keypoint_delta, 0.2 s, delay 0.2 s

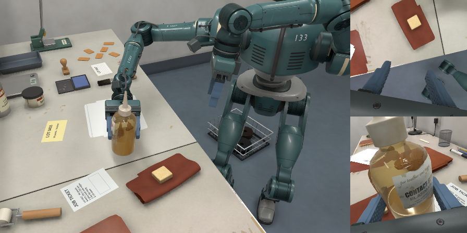R -151 611 714, 14 29 -95, -98 -11 -18, 73. L 105 456 694, -18 98 -11, 6 12 99, 62. Camera 1508, 0 60 80, 100 -1 0

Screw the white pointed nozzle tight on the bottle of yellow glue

R579501475524501521558497497 L500500500501499500500499500
